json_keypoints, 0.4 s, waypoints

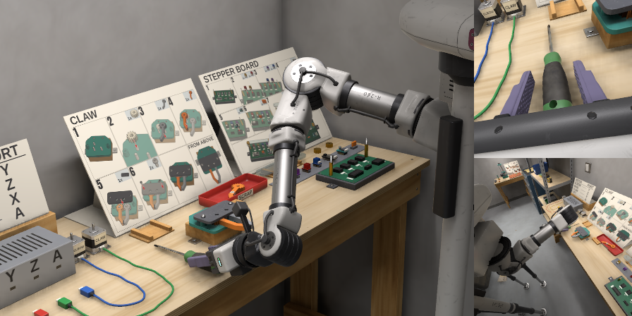R 541 440 27, 86 33 -39, 36 -93 0, 54. Camera -815 1041 796, 84 -42 -35, -46 -89 -3
{"arm": {"points": [438.2, 400.0, 73.8, 527.9, 474.4, 27.1, 554.5, 405.8, 27.0]}}

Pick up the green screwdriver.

{"arm": {"points": [438.7, 398.2, 64.1, 534.9, 455.0, 17.2, 547.3, 423.8, 16.9]}}
